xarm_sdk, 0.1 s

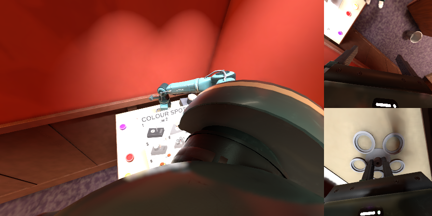R 405 -470 18, -2 -1 -100, 64 -77 0, 23. L 435 165 490, 0 0 -100, 0 100 0, 110. Base. Head -50 44. Camera 82 -63 585, 46 -55 -70, -77 -64 0
right.set_servo_cartesian([404.6, -470.3, 17.7, -179.8, 1.3, 39.8])
right.set_gripper_position(178)
left.set_servo_cartesian([434.6, 165.2, 489.9, 180.0, 0.0, -180.0])
left.set_gripper_position(850)
base.move(0.0, 0.0, 0.0)
head.move(-50.0, 44.2)

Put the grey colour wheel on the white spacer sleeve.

right.set_servo_cartesian([405.2, -471.0, 49.7, -179.8, 1.3, 37.3])
right.set_gripper_position(1)
left.set_servo_cartesian([434.5, 165.3, 489.9, 180.0, 0.0, -180.0])
base.move(0.0, 0.1, 0.0)
